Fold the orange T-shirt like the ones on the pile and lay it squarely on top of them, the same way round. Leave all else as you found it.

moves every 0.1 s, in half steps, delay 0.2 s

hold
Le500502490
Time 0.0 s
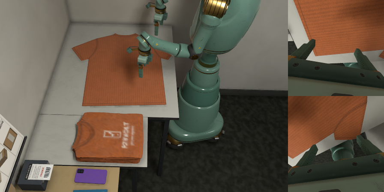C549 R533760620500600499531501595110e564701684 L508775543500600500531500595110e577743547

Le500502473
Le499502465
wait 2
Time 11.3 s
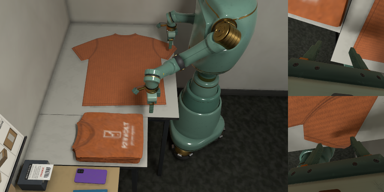C549 R554801635501600499496501600077e615765667 L516781481500600500496500600077e556753535

L492492493495498505500
L484484481492492510500e508512478
L471474469487488517500e514520462
L462464465482486522500e522526450
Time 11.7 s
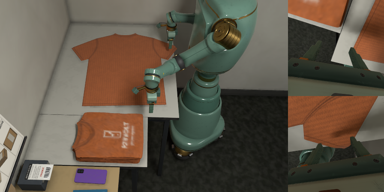C549 R554801635501600499495501600077e615765668 L515780480498600498495502600077e557754534

L453456473480488529500e530532438
L448454488480492531500e540536426
L450462513484496532500e548534418
L459478539492502528500e557530412
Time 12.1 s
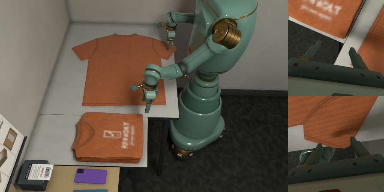C549 R554801635501600499495501600077e615765667 L507773474484598485484513598077e561759524

L476502569500510520500e564522407
L500532596506514509500e568514406
L531560610513516495500e570506407
L567582613519516484500e569500412
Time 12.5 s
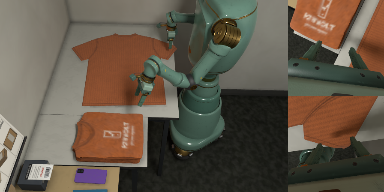C549 R554801635501600499495501600077e615765667 L499768481466591477482517597077e572765506

L598594604521512473500e565492419
L619594587519508465500e559486430
L625582568515506464500e551482440
L615566549511502467500e539484451
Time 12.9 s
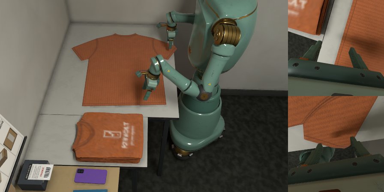C549 R554801635501600499496501600077e615765667 L511784505473596490493508599077e587765488

L593546533508500472500e527486466
L559526518506500480500e516490478
L528510506
hold
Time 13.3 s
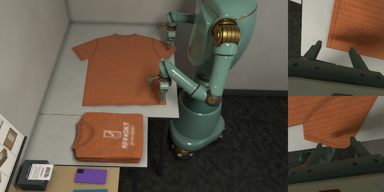C549 R554801635501600499495501600077e615765667 L534799516496600498496502600077e596762478

hold
hold
hold
hold
L498498500
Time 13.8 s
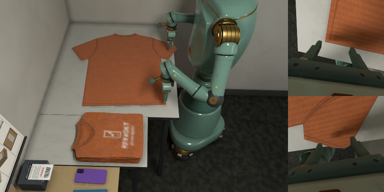C549 R554801635501600499495501600077e615765667 L538800517500600500496500600077e597761477

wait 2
L500500502
hold
R502502500500500500480 L500502500500500500480
R504508501 L500508498
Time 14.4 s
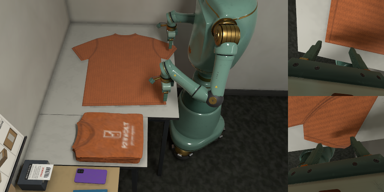C549 R554801635501600499495501600077e615765667 L537800517500600500496500600077e597761477

R509514504500500500487 L502514498500500500477
R513518505 L502518498
R513520505500500500495 L503520497500500500495
R514520507 L503520497
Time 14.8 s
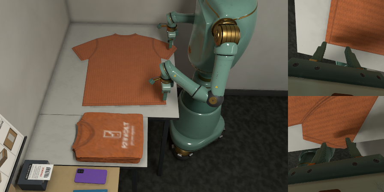C549 R555802635501600499496501600052e616764668 L537802517500600500496500600052e597762477

R514520507500500500497 L503518497500500500497
R513518503 L502516498
R509512502 L502514498
R504506501
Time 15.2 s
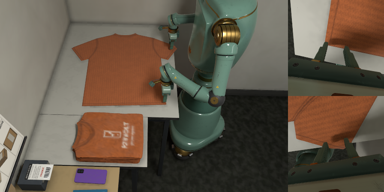C549 R558807637501600499495501600044e620763670 L538806516500600500496500600044e599762478

hold
hold
hold
R500500500 L500502500
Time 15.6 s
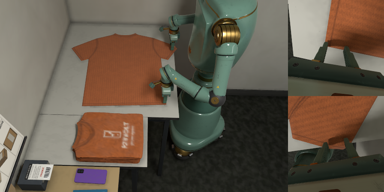C549 R559809637501600499495501600044e622762670 L538808516500600500496500600044e600762478

R500502500 L500504500
R500504500 L500504500
R500506500 L500504500
L500504502
R502504500 L500504502
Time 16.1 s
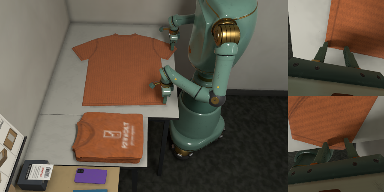C549 R559809637501600499496501600044e622762670 L538809516500600500496500600044e600763478

R502504500 L502504500
R500506502 L502506500
hold
R500504500 L500504500
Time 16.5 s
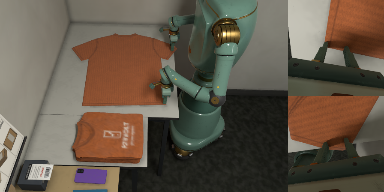C549 R559810637501600499495501600044e622762671 L538810516500600500496500600044e601763479

R500504498 L500504500
R500504500 L500506500
R500504500 L500506500
R500506500
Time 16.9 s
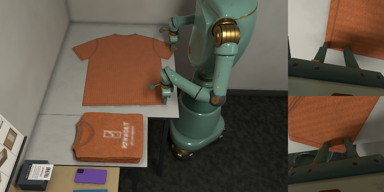C549 R559812637501600499496501600044e622762671 L538811516500600500496500600044e601763479

hold
R500506500
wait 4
R500504500500500498495 L500504500502500500495
L498504502
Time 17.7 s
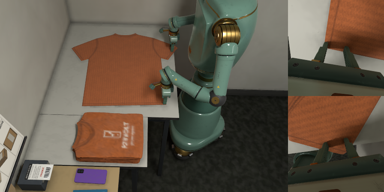C549 R559812637501600499495501600044e622762671 L538811516500600499496501600044e601763479

R500504500500500500491 L499504504500500500495
L501504506
R502504500500500500496 L501504506502500498495
L501504506
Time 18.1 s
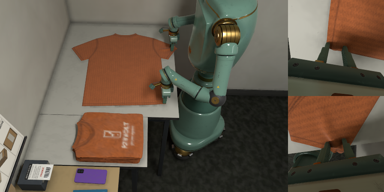C549 R559812637501600499495501600034e622762671 L538811516499600499496501600034e601763479

R500504500500500500494 L501504506502500500495
L501504506
R500504500500500498495 L501504506502500500495
L500504508
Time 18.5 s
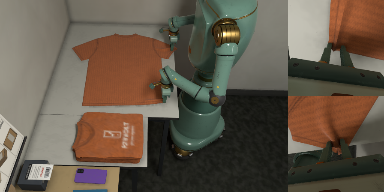C549 R559812637501600499495501600024e622762671 L538811517499600500496500600025e601763479

R502504500500500500495 L500504508500500498495
L501504506
R500504500500500500495 L501504506502500500495
hold
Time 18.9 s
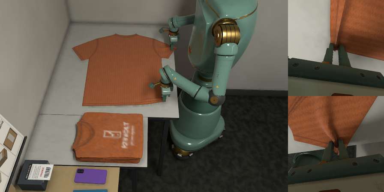C549 R559812637501600499495501600015e622762671 L538811518500600499496501600015e600764480

R502504500500500498497 L501504506502500500497
hold
R500506502500502500495 L501506506500500498495
L501504506
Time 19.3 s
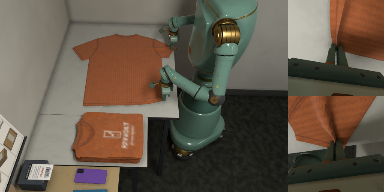C549 R559812637501600499495501600005e622762671 L538811519499600500496500600006e600764481

R500504500 L503504505
hold
hold
hold
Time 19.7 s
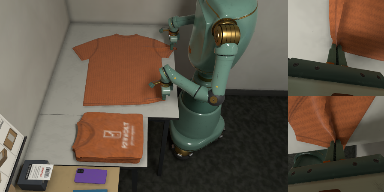C549 R559812637501600499496501600003e622762671 L538811519500600499496501600003e600764481

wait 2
R502496500 L503498503
R506488499 L505490503502500500500
R510480498 L509484502
R514478497 L512482499
R516482499 L516486499
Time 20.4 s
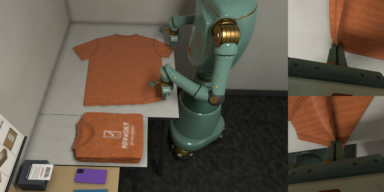C549 R559811637501600499496501600003e622762671 L538810520500600500496500600003e600764481

R515486501 L516490501
R508492500 L510494500
R504498499
R502500500500498500500
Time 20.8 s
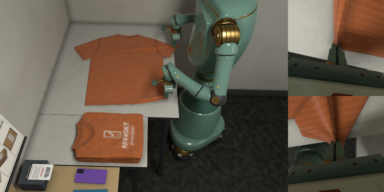C549 R562807636501600499496501600003e624761671 L541807520500600500496499600003e602763479

hold
hold
B499500501
B491500501
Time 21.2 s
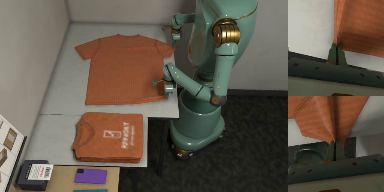C549 R563807636501600499495501600003e625760671 L542807520500600500496500600003e602763479

R500498500 B476500500
B462500499
B453500500
B451500500
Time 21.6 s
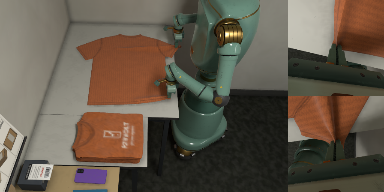C549 R569807637502600499495501600003e629760671 L548807520500600500496500600003e607763479

B456500500
B467500500
B483500500
hold
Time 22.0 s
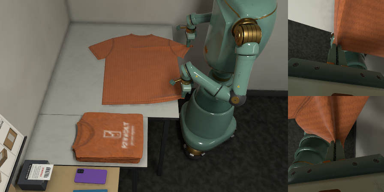C549 R589806637501600499495501600003e649760672 L568807521500600500496500600003e626763480

hold
hold
hold
hold
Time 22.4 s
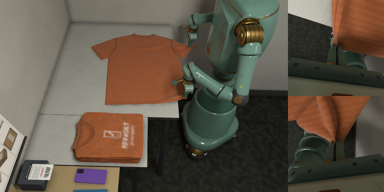C549 R591807637501600499495501600003e653760672 L570807521500600500496500600003e631763480

hold
hold
hold
hold
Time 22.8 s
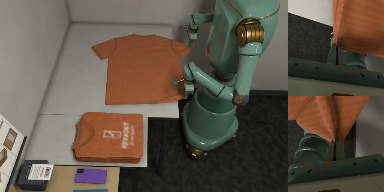C549 R591807637501600499495501600003e653760672 L570807521500600500496500600003e631763480

hold
hold
hold
hold
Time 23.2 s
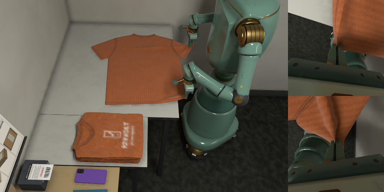C549 R591807637501600499495501600003e653760672 L570807521500600500496500600003e631763480

R490490500 L498494500
R478480501500502502500 L496490501
R469474500501502504500 L494488499498500498500
R465470499501500504500 L492488500
R461466498499500504500 L492486500500500498500
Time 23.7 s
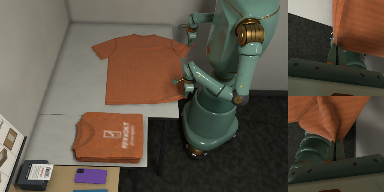C549 R589804637500600499496501600003e651761672 L570806521500600501496499600003e630763480

R457466499499500506500 L490484500
R453466498499500506500e441502521 L487484499500500498500
R450466496499500506500e426488546 L487484499
R447466499500500508500e422478555 L485484499500500498500
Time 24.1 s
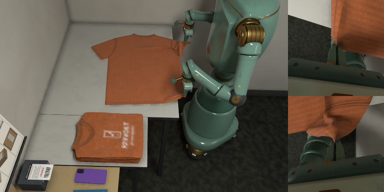C549 R581798637497600499496501600003e643764670 L568803521501600500496500600003e626763480

R445468499500500510500e428474548 L488484501502500498500
R442468498499500513500e440482525 L488484501501500496500
R442468498499500513500e450494504 L485486499
R442470498498500511500e449494503 L485486499500500498500
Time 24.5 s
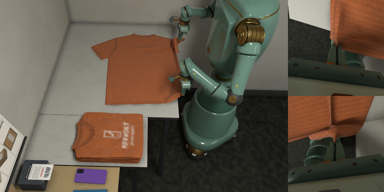C549 R569791637490600499496500600003e626761680 L565800521503600500496500600003e622762479

R444470497500500508500e441480512 L485486499499500496500e471486488
R448472497e443478512 L484488499e468480484
R451474498499500504500e453486500 L484488499501500496500e470482486
R455476499 L487490497e475484487
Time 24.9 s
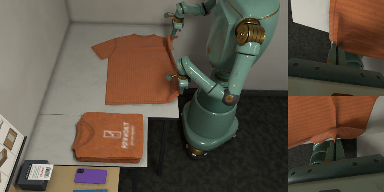C549 R557784636483599499496500600003e614758682 L562797521505600500496500600003e616759478

R459478499499500504500e460484502 L489492498e477484487
R465482499e461478510 L490492500500500498500e477484488
R471486500e471482506 L492492500e480486492
R484490499 L496496501500500498500
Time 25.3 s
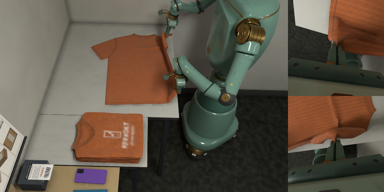C549 R547779635481598498496501600003e604755682 L559795520507600500496500600003e610756475

hold
R500498500
hold
hold
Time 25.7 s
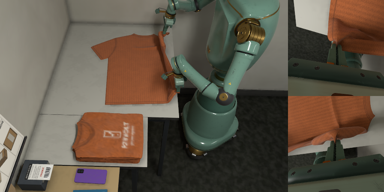C549 R543777635480598498496501600003e600752683 L557794520509600500496500600003e608754474

hold
hold
R504500499
hold
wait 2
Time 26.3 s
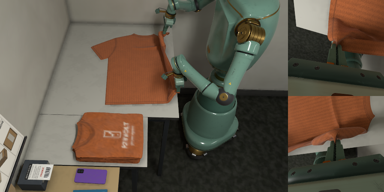C549 R543777635480598498496501600003e600752683 L557794520508600500496500600003e608754474

hold
R500498500
B501500500
B505500500
B511500500
B517500500
B522500500
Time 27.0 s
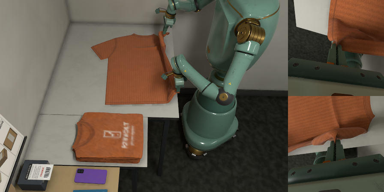C549 R543777635480598498496501600003e599752683 L557794520508600500496500600003e607754474

B526500500
B528500500
B528500500
B526500500
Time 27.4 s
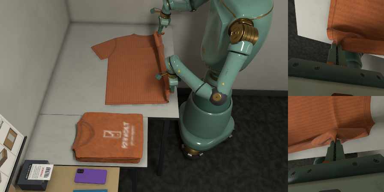C549 R533777635480598498496501600003e590752682 L548794520508600500496500600003e598754473

B523500500
B519500500
B514500500
B509500500
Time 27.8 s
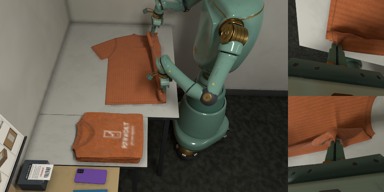C549 R522777634480598498496501600003e579752682 L536794520509600500496500600003e587754473

hold
hold
hold
hold
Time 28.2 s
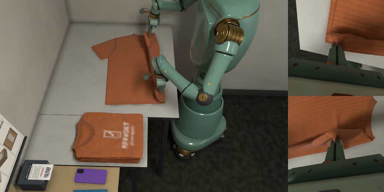C549 R517777634480598498496501600003e575752682 L532794519509600500496500600003e582754473

hold
hold
hold
hold
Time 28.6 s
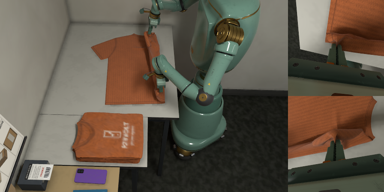C549 R518777634480598498496501600003e575752682 L532794519508600500496500600003e582754473

hold
hold
R498506500501500494500 L502502500499500496500
R496514501502498489500 L502506500501500494500
R490520500501498485500 L502508500500500490500
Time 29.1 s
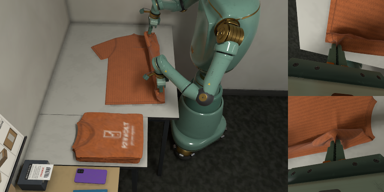C549 R518777634481598498496501600003e575752682 L532794519509600500496500600003e582754473

R490522500500500482500 L504508499499500488500
R490524500499500478500 L504510499501500487500
R490528500499500478500e465480497 L504512499501498485500
R490528500501500475500e464480495 L504512501501500484500
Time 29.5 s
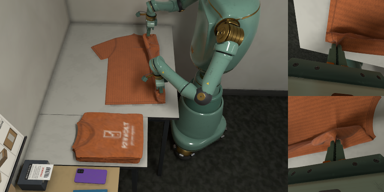C549 R516782634493600499495501600003e571751680 L533796519517599500496501600003e580753473

R490528502500500473500 L504514499500500482500
R492530502500500473500 L505514497500500482500e475484497
R492532500500500473500 L507512496500500482500
R492532500500500473500e462484477 L508510498500500482500
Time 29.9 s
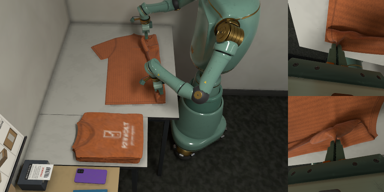C549 R514788634510599500495501600003e563747678 L533799519527596501496500600003e577752474

R492532500500500473500e462484475 L506510501500500482500
R494532501501500475500 L506510501500500482500
R496530501501500475500 L508512498500500482500
R496526501501500477500e467484468 L506508499501500484500
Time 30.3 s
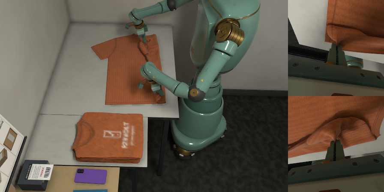C549 R512795634531595500496501600003e555745673 L535802519541591501496500600003e572750475

R496524499502500479500 L506508501501500484500
R496522499501500484500 L506506501499498486500e480488504
R500518500501500487500 L506506501500498490500
R500508500501500494500 L502502500501500494500
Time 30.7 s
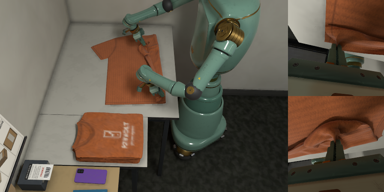C549 R510802634549587501496501600003e548742665 L536804519554584502496500600003e568749477

L502500500
hold
hold
hold
R502492502499498506500 L500496500499500504500
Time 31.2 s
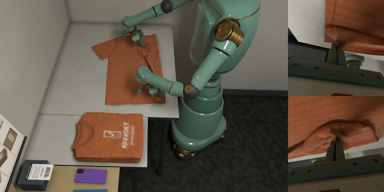C549 R510803634553585502496501600003e546742660 L536805519557582502496500600003e566747478

R505482503499498515500 L502492502500500508500
R507472503500500520500 L502490502500500510500
R509468502499500525500 L502488500500500510500
R510466500498500527500 L502486502500500510500
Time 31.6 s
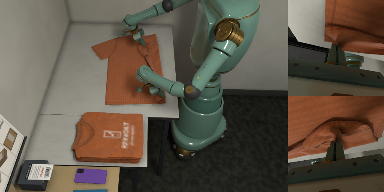C549 R510802635548588502495501600003e548743664 L536804519554584502496500600003e567747477

R512464499498500527500 L502486502499500513500
R516464501498500529500 L504486501499500515500
R518464500498500531500 L506488501499500515500
R518462498498500531500e540502536 L506488501499500515500
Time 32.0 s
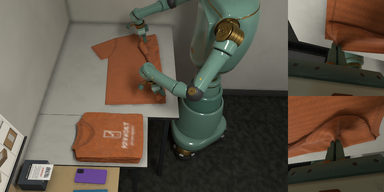C549 R513794635527596501495501600003e555743676 L537801519546589502496500600003e569747474

R520462498498500529500e540502532 L504486499499500515500
R522466499500500527500e537500531 L506488501499500515500
R523468501500500527500 L508488500501500512500
R523470501499500525500 L508488500501500512500
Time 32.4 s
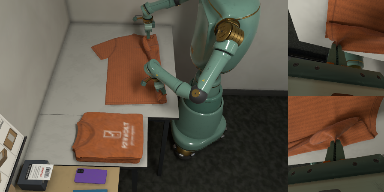C549 R517786635504600499495501600003e564743684 L538798519535594501496500600003e573747470

R523474501499500523500 L508490500499500513500
R521478502500500518500 L506492501498500511500
R518482500499500515500 L504494501500500508500
R510490500500500508500
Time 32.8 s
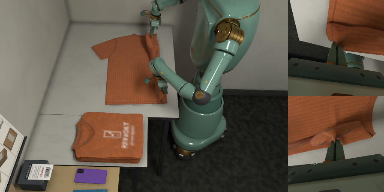C549 R522780635485599499495501600003e571742691 L540796520526596501496500600003e577747468

R504496499 L502498500
hold
hold
hold
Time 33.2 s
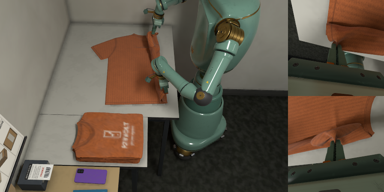C549 R524778635480598499495500600003e574741693 L540795520524597501496500600003e578747467

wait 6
B499500500
B497500500
B496500500
B495500500
